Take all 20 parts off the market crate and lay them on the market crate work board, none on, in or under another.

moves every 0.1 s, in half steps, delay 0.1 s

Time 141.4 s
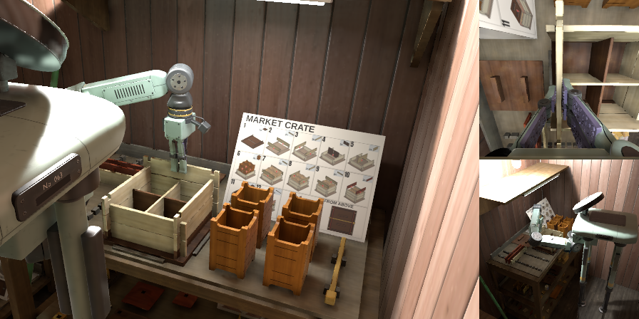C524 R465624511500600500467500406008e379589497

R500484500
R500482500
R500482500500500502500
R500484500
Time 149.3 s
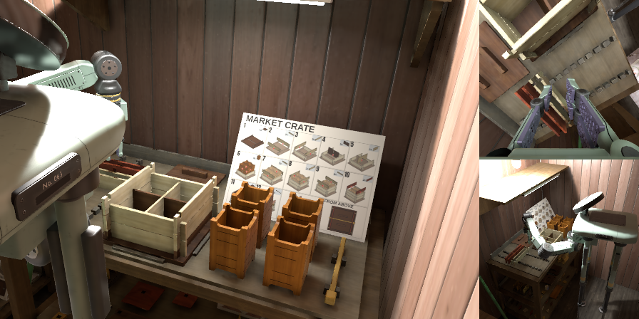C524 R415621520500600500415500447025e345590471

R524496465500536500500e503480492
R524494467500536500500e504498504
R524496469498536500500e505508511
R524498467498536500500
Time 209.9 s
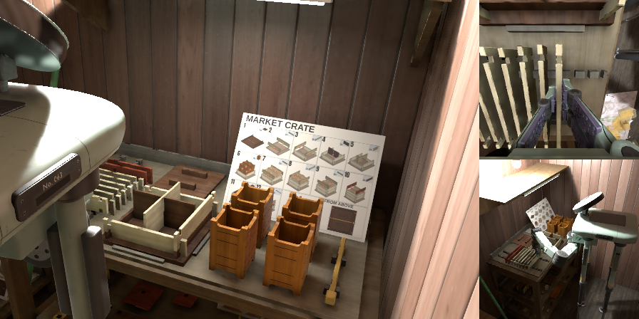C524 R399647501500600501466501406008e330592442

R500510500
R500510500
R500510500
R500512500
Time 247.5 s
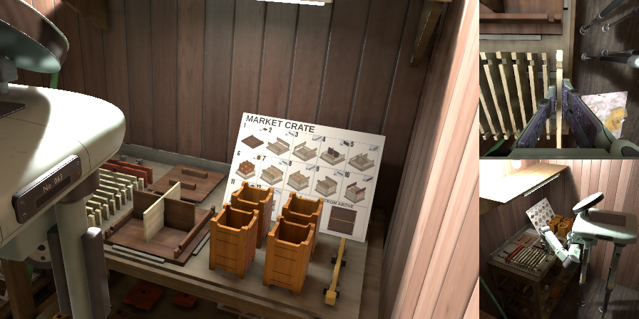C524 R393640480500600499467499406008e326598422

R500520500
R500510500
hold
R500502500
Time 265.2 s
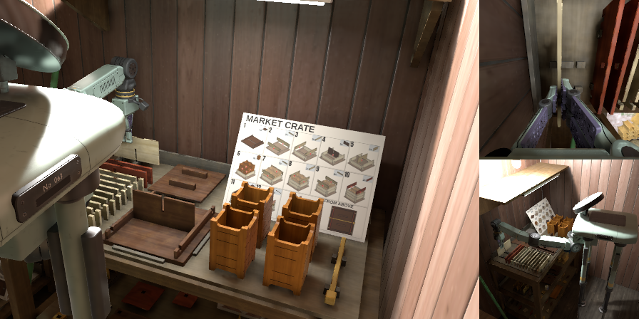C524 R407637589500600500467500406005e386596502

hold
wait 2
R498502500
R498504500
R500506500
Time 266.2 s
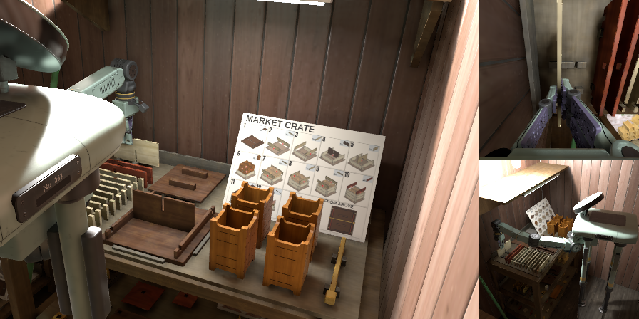C524 R407639589500600500466500406005e385597502

hold
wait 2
R500500500
R500502500
R500506500
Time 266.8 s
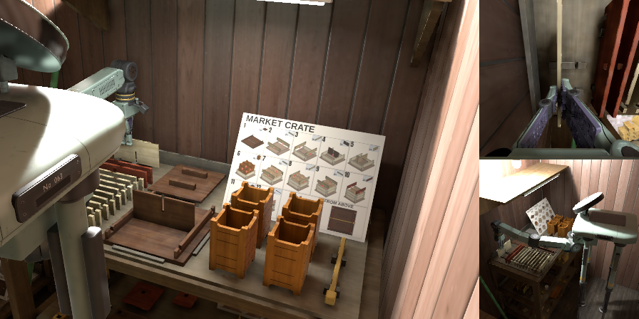C524 R407640589500600500466500406005e385597502

R500510500
R500508500
R500504500
hold
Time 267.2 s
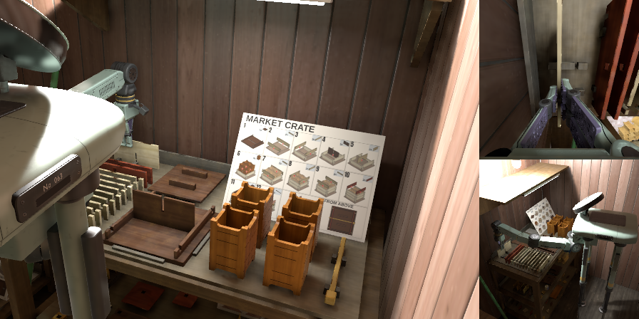C524 R407641589500600500467500406005e384598502

hold
R500500500500500500514
R500500500500500500508
hold
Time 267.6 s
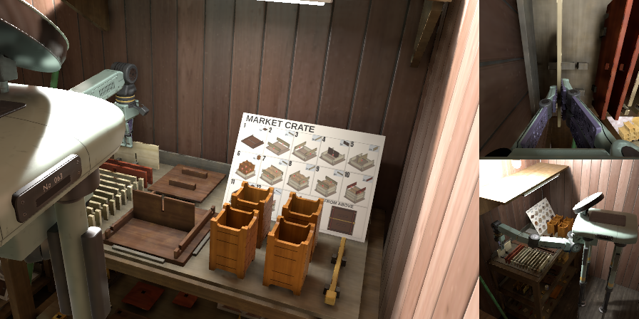C524 R407641589500600500467500406007e384598502

hold
hold
hold
hold
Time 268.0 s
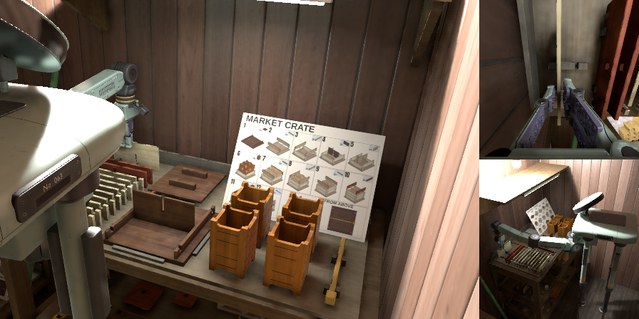C524 R407641589500600500467500406014e384598502

R500496500
R500490500
R500478500
R500466498
R503458492
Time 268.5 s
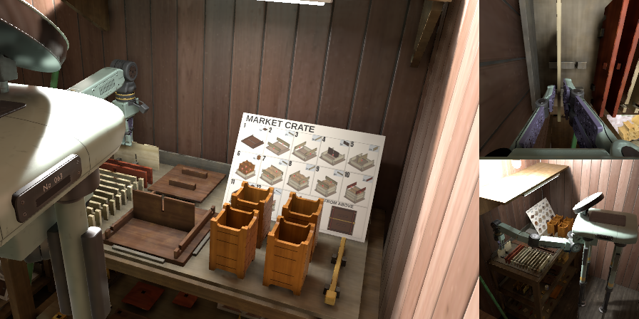C524 R407637589500600500467500406014e386596502

R508456483500500500505
R517460462
R525468443500500500504
R531478425
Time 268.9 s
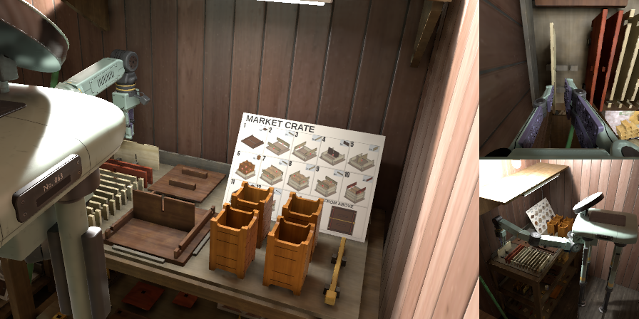C524 R410630583500600501467500406019e383592500

R536482414
R541488408498502498500
R543490408496502498503
R543494408
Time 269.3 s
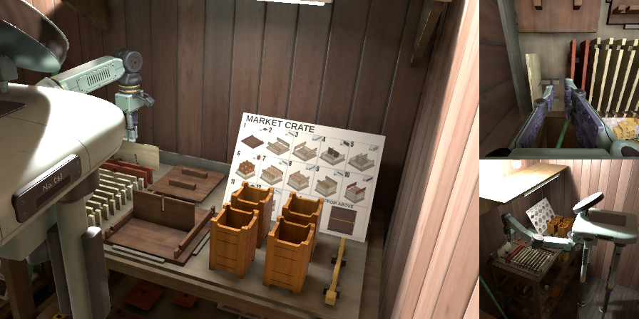C524 R418626565500600501466501406018e370588492

R543496408498500500503
R543498408
R545500409
R545500409e484482478
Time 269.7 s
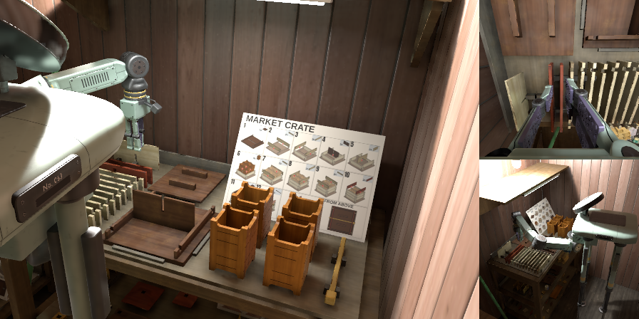C524 R426625547499600501466501406022e363584486

R547502407496500498503e488480478
R545500409e492488485
R545500407498500500500e492512501
R545500409e497514508
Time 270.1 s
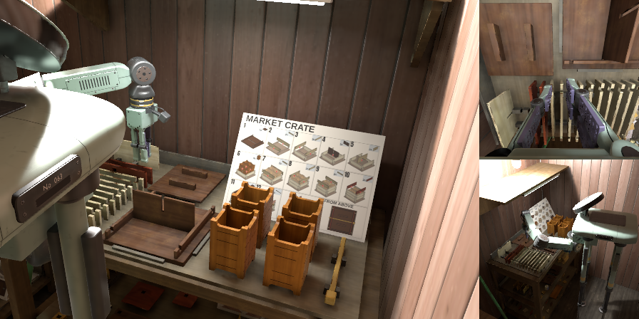C524 R436626528500600501466501406025e360581481

R545502413
R545500413
R545500413498500500503e511496507
R540502420e513500512
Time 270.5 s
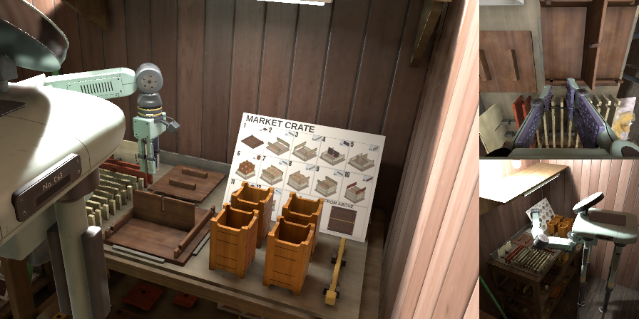C524 R445626509499600501466501406025e360581482

R535506428e513500512
R529510439e514508518
R526512451e517522526
R523512458e516518522
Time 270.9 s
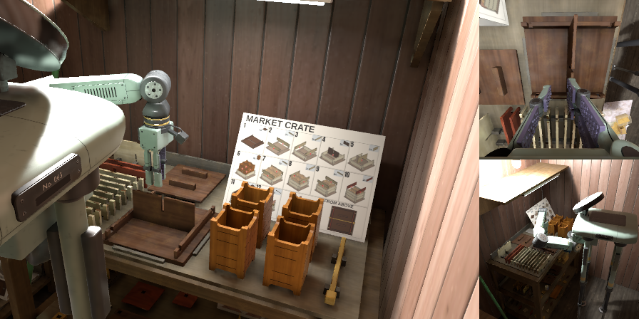C524 R452627495499600501466501406028e363581484

R519510462
R513506471
R510504481
R505504491
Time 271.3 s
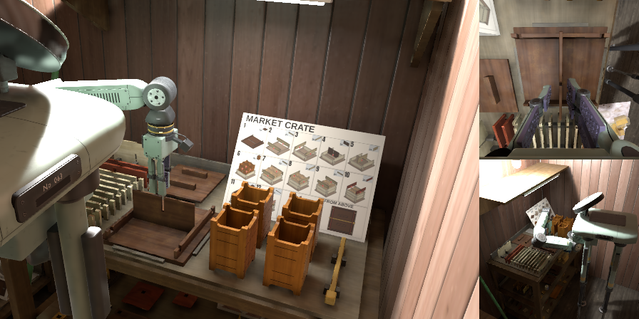C524 R456629488499600501466500406028e367582487

hold
R500500500
hold
R500500500500500498503
R500506500
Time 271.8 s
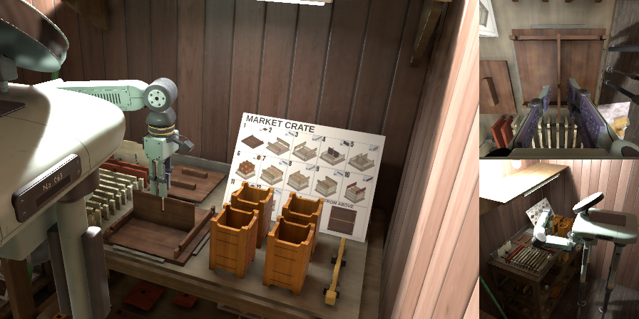C524 R456629488500600500466500406028e367582487

R500512500500500500494
R500520500
R500526500500500500488
R500530502
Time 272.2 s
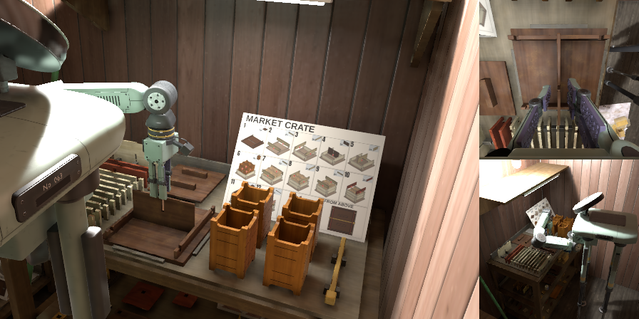C524 R456631488500600500466500406027e367583488

R500530502
R500524500
R500518498
R500508500
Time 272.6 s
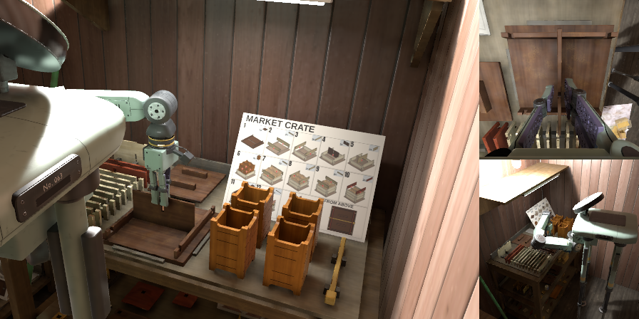C524 R456637488500600500466500406019e366586489

R500502500500500500503
hold
hold
R500500500500500500496
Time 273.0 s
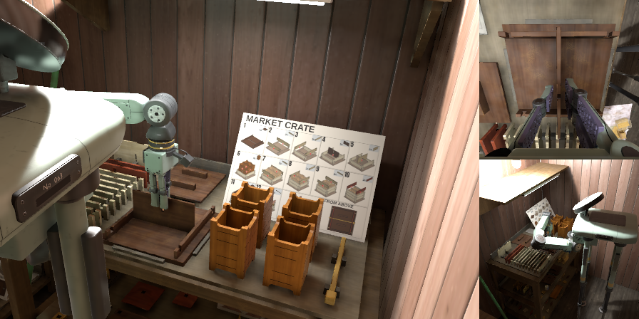C524 R456639488500600500466500406022e366586489

hold
hold
hold
R500500500500500500482
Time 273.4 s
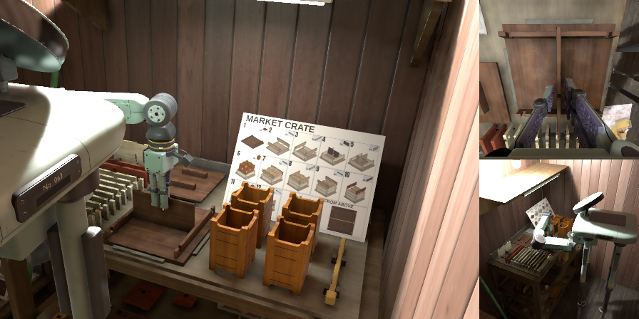C524 R456639488500600500466500406018e366586489

hold
hold
hold
hold
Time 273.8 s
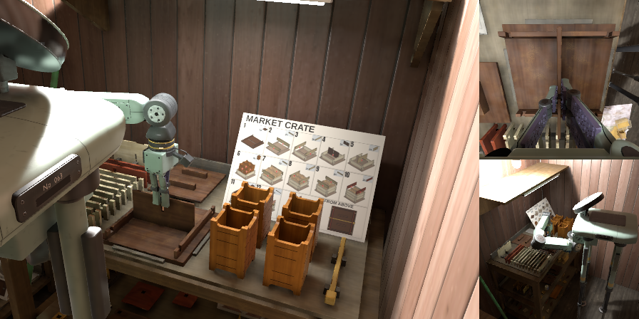C524 R456639488500600500466500406006e366586489

hold
hold
hold
hold
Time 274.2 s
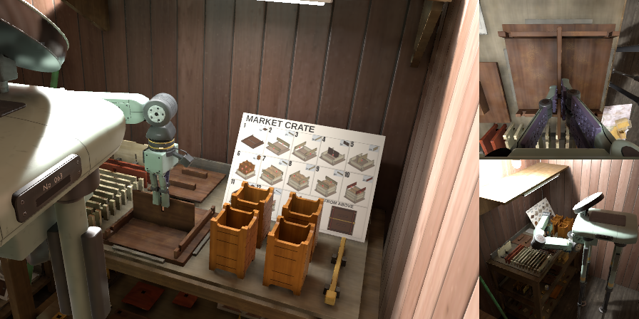C524 R456639488500600500466500406005e366586489

hold
R500496500
R500492502
R500486500
R500482500
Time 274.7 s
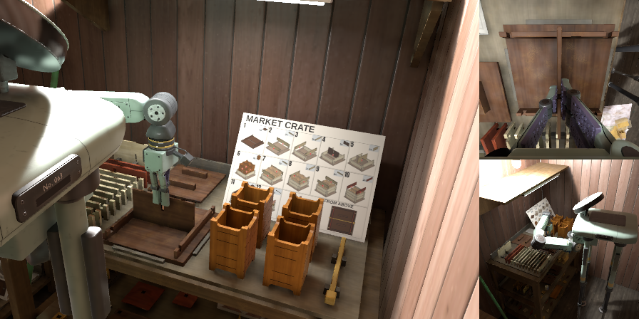C524 R456638488500600500466500406005e366586489

R500478500
R500474500
R500468500
R498464504
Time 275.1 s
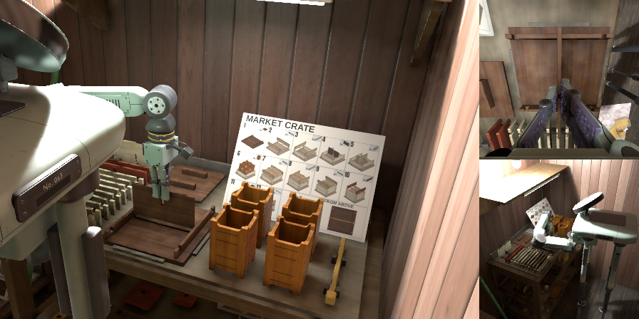C524 R456632488500600500466500406005e367583488

R493462511
R487460521
R480464536
R470472551
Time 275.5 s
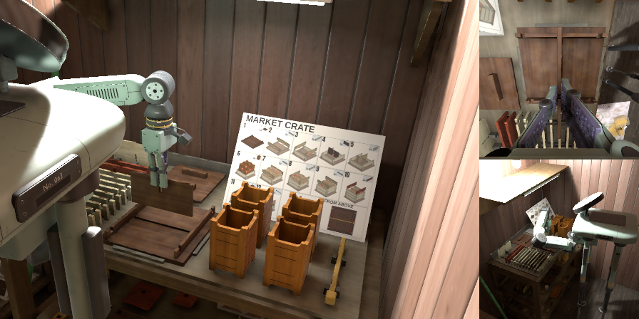C524 R454625491500600500466500406005e366582487

R460486568
R452494579
R448498584
R446498586
